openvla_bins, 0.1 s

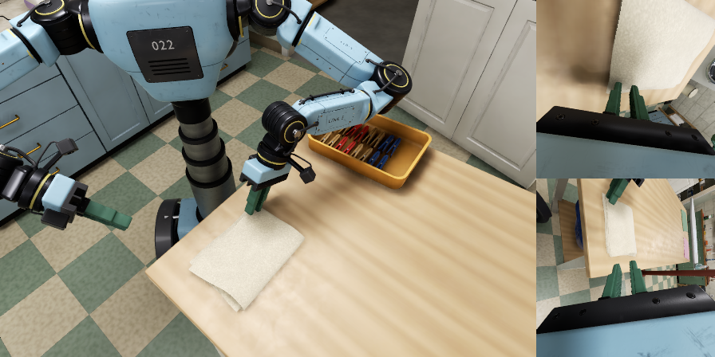R -258 77 609, 83 42 37, 51 -27 -82, 16. L -32 64 771, -31 82 48, -61 22 -76, 16. Camera 1511, -5 -65 -76

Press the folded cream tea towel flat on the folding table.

128 128 128 128 128 128 36 128 128 128 128 128 128 36
